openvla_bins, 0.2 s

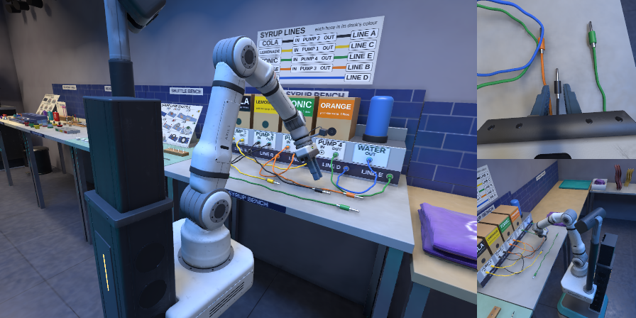R 299 63 879, 38 92 -4, -57 20 -80, 23. Base. Camera 348, 4 -96 -27

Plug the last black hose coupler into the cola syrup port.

130 136 127 128 131 129 54 128 128 128
